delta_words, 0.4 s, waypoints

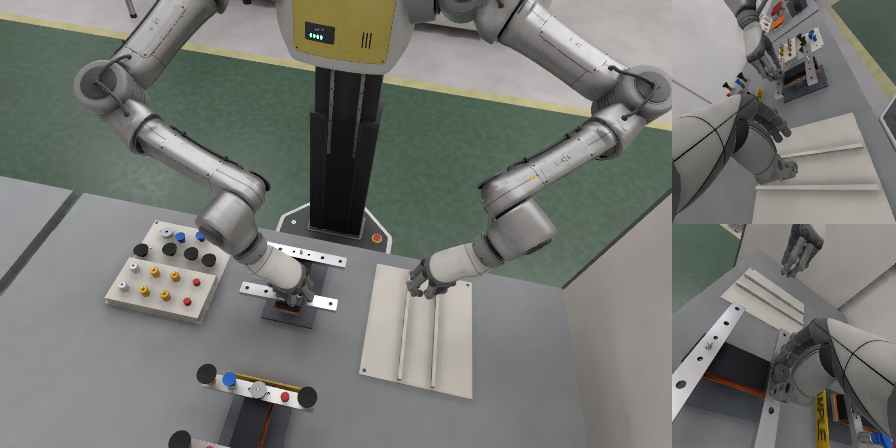R -60 757 384, -2 100 0, 93 2 -37, 36, tips 14 25 134, 26 76 135, 7 77 136, -11 43 71. L 240 726 387, 0 100 0, 98 0 18, 40, tips 14 -23 134, 26 -79 135, 7 -79 135, -11 -43 71. Base. Camera 860, 4 80 60, 100 -5 0

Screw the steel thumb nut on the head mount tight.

R right 1 up 3 near 2 tipaway 1 ccw 47 tipright 1 open 1t500500500i500500500m500500500r500500500 L right 0t500500500i500500500m500500500r500500500
